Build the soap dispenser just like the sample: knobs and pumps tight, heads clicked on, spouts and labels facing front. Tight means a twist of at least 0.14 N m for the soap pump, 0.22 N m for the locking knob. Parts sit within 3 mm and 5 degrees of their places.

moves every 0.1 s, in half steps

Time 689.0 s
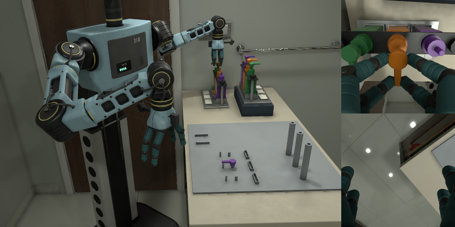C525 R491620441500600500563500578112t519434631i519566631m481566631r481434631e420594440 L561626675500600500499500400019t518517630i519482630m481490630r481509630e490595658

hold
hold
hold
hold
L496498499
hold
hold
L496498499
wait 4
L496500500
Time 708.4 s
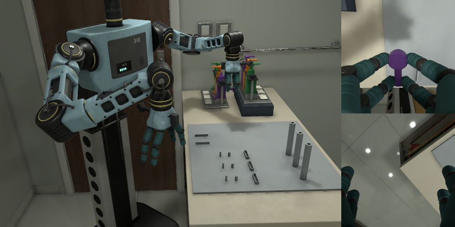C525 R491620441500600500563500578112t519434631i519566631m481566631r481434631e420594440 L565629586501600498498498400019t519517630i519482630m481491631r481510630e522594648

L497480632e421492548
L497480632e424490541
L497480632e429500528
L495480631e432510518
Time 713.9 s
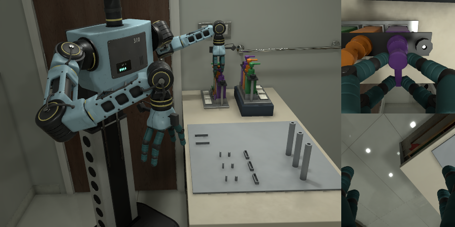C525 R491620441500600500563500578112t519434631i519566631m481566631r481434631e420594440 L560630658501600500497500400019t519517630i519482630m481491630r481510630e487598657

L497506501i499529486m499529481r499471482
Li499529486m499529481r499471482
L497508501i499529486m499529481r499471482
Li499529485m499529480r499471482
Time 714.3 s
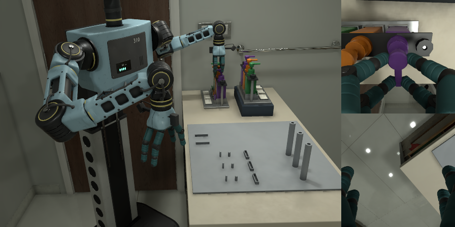C525 R491620441500600500563500578112t519434631i519566631m481566631r481434631e420594440 L560630658501600500497500400019t519517630i519482630m481491630r481510630e487598657

L498508499i499529485m499529480r499471482
L498508499i499529485m499529480r499471482
L498510499i499529486m499529481r499471482
L497510501i499529486m499529481r499471482
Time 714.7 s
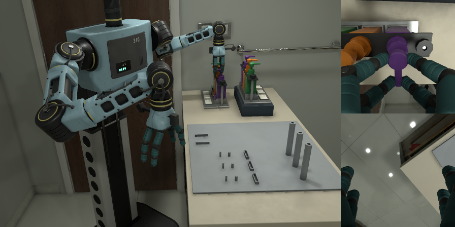C525 R490620441500600500563500578112t519434631i519566631m481566631r481434631e420594440 L560631658501600500497500400019t519517630i519482630m481491630r481510630e487598657

L497510501i499529486m499529481r499471482
L497510501i499529486m499529481r499471482
Li499529486m499529481r499471482
L497510501t500482492i499529486m499529481r499471482
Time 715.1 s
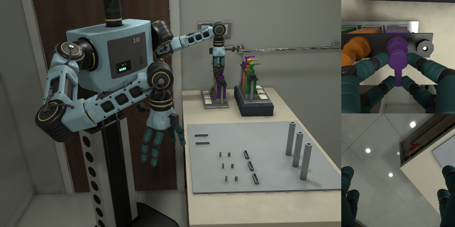C525 R490620441500600500563500578112t519434631i519566631m481566631r481434631e420594440 L560631658501600500497500400019t519517630i519482630m481491630r481510630e486598657

L497510501i499529486m499529481r499471482
L497510501i499529486m499529481r499471482
L497510501i499529486m499529481r499471482
Li499529486m499529481r499471482
Lt500482493i499529486m499529481r499471482
Li499529486m499529481r499471482
Li499529486m499529481r499471482
Li499529486m499529481r499471482
Li499529486m499529481r499471482
L497506501i499529486m499529481r499471482
L497504501i499529486m499529481r499471482
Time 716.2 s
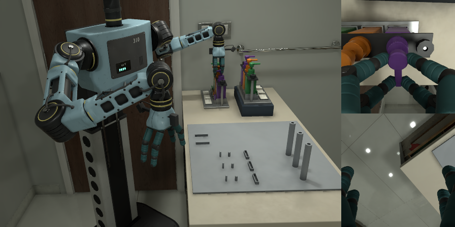C525 R490620441500600500563500578112t519434631i519566631m481566631r481434631e420594440 L560631658502600500497500400018t519517630i519482630m481491630r481510630e486598657

L497502501i499529486m499529481r499471482
L497498501i499529486m499529481r499471482
L497496501i499529486m499529481r499471482
L497496501i499529486m499529481r499471482
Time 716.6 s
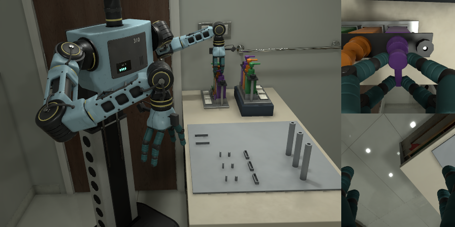C525 R491620441500600500563500578112t519434631i519566631m481566631r481434631e420594440 L560631658501600500497500400019t519517630i519482630m481491630r481510630e486598657

L496494500i499529486m499529481r499471482
L496494500i499529486m499529481r499471482
Li499529486m499529481r499471482
Li499529486m499529481r499471482
Li499529486m499529481r499471482
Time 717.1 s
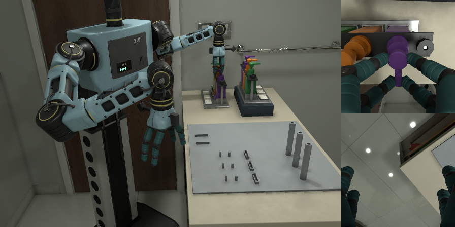C525 R491620441500600500563500578112t519434631i519566631m481566631r481434631e420594440 L560631658500600500497500400019t519517630i519482631m481491630r481510630e487598657

Li499529486m499529481r499471482
Li499529485m499529480r499471481
Li499529485m499529480r499471481
Li499529486m499529481r499471482
Li499529486m499529481r499471482
Li499529486m499529481r499471482
Li499529486m499529481r499471482
Li499529485m499529480r499471481
Lt500485494i499524489m499524485r499476486
Lt500494498i500510497m500510496r500490496
Lt500501500i500499500m500499500r500501500
Lt500503500i500497500m500497500r500503500
Lt500505500i500495500m500496500r500505500
Lt500513500i500488500m500481500r500518500
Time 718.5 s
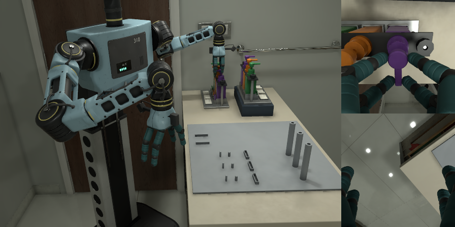C525 R491620441500600500563500578112t519434631i519566631m481566631r481434631e420594440 L560631658500600500497500400024t519520630i519479631m481488631r481513631e487598657

Lm500483500
Lt500506500i500495500r500513500
Lr500505500
Lm500498500
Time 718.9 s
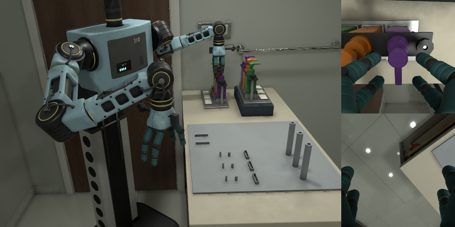C525 R491620441500600500563500578112t519434631i519566631m481566631r481434631e420594440 L560630658501600500497500400043t519530631i519470631m481471631r481529631e487598657

hold
hold
L497488501
L497476501
L498464499
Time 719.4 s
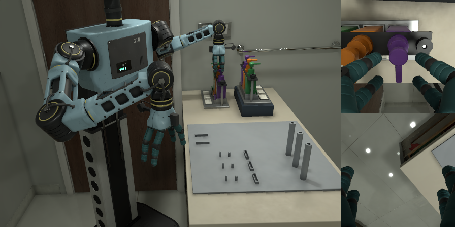C525 R491620441500600500563500578112t519434631i519566631m481566631r481434631e420594440 L560628658501600500497500400043t519530631i519471631m481471631r481529631e487598657

L498458499
L498458499
L497464501
L497476501
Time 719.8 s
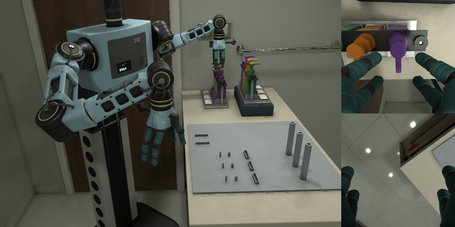C525 R491620441500600500563500578112t519434631i519566631m481566631r481434631e420594440 L560622658501600500497500400043t519530631i519471631m481471631r481529631e489596657

L496488500
hold
hold
hold
L496496488t500512500i500487500m500487500r500513500e499494502
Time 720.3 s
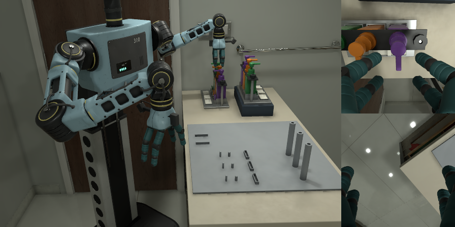C525 R491620441500600500563500578112t519434631i519566631m481566631r481434631e420594440 L560621658501600500497500400043t519530631i519471631m481471631r481529631e489596658

L495492474t500524500i500476500m500475500r500525500e499492504
L492486456t500532501i500465500m500465500r500535500e499490504
L489482442500498500500t499526500m500473500e500488506
L487478424m500483499r500517499e504484506
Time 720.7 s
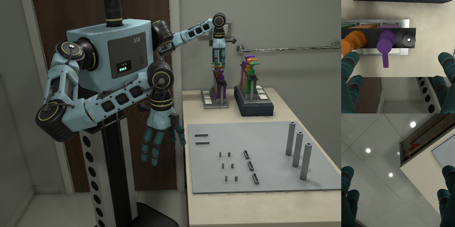C525 R491620441500600500563500578112t519434631i519566631m481566631r481434631e420593440 L559619651501600500497500400109t519563632i519438632m481438632r481562632e489595658

L486478411i500493499e509484506
L486480400e516486504
L485484397498498499500e523490503
L486490395e530492501
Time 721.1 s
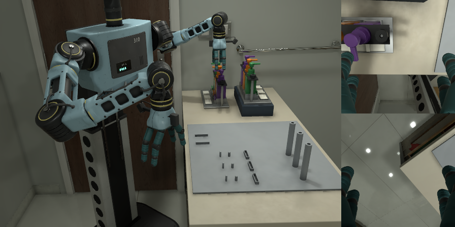C525 R491620441500600500563500578112t519434631i519566631m481566631r481434631e420593440 L557616636501600501498501400112t518566631i519434631m481434631r481566631e491592659

L486492395
L488496394
L488496394
L486498393
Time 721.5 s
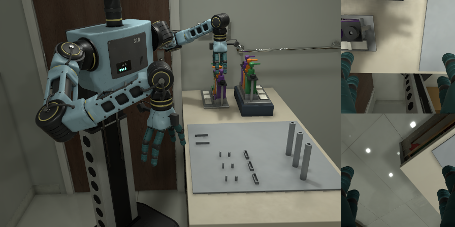C525 R491620441500600500563500578112t519434631i519566631m481566631r481434631e420594440 L556615619501600501498501400112t518566631i519434631m481434631r481566631e498591659

L486498395
L486498406
L489498418
L491498436
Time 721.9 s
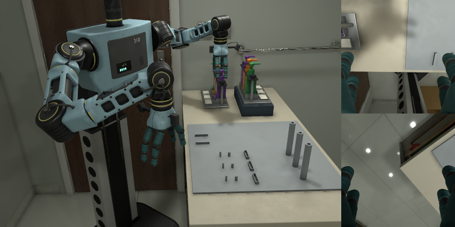C525 R491620441500600500563500578112t519434631i519566631m481566631r481434631e420594440 L554615601501600501498501400112t518566631i519434631m481434631r481566631e508587657

L493498452
L494498472
hold
hold
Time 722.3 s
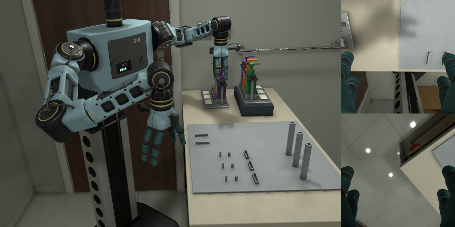C525 R491620441500600500563500578112t519434631i519566631m481566631r481434631e420594440 L553615596501600500498500400112t518566631i519434631m481434631r481566631e513585656

hold
hold
hold
hold
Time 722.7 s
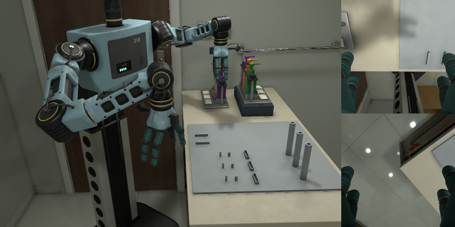C525 R491620441500600500563500578112t519434631i519566631m481566631r481434631e420594440 L553615596501600500498500400112t518566631i519434631m481434631r481566631e513585656

hold
hold
hold
hold
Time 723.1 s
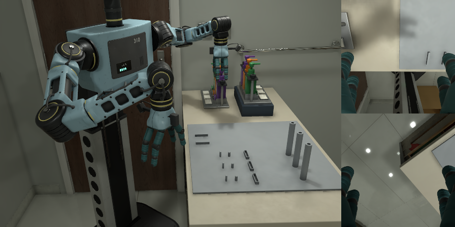C525 R491620441500600500563500578112t519434631i519566631m481566631r481434631e420594440 L553615596501600500498500400112t518566631i519434631m481434631r481566631e513585656

done
